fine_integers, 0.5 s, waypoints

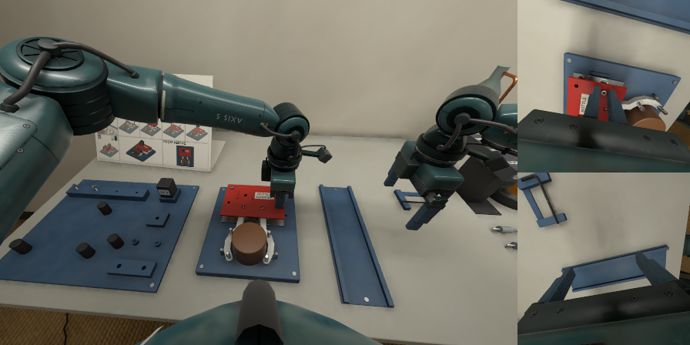R 401 -310 937, 0 0 -100, -100 9 0, 110. L 438 -51 893, 0 0 -100, -100 10 0, 15. Base. Head 0 42. Camera 113 0 1279, 74 0 -67, 0 -100 0
40051,-31017,93665,21161,-23200,-27,11000,43805,-5078,89320,-21070,23261,2,1456,0,0,0,9,7329

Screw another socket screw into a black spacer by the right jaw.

40043,-31022,93673,21161,-23202,-26,11000,43792,-5080,89298,-19757,24394,3,0,5,4,-2,-18,7329
